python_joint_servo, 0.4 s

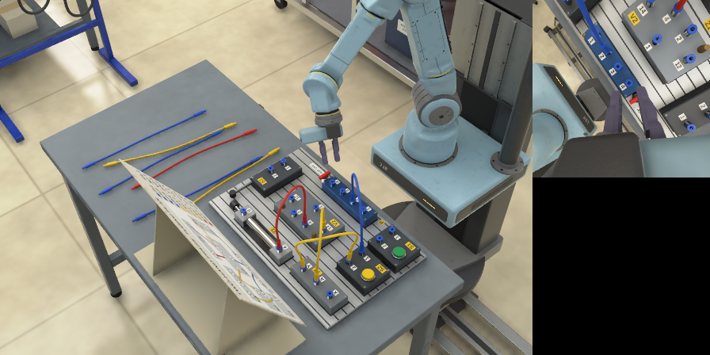R joints 33 10 12 136 32 51 -137, 394 -27 130, 19 49 -85, 92 -40 -2, 20. Torso joints 455. Base. Camera 1202 881 1398, -37 -56 -74, -80 60 -5
arm.servo_j([0.570, 0.173, 0.203, 2.375, 0.559, 0.890, -2.394])
arm.gripper.move(0.020)
torso.move(0.455)
base.move(0.000, 0.000, 0.000)

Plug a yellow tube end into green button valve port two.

arm.servo_j([0.518, 0.140, 0.130, 2.339, 0.415, 0.794, -2.029])
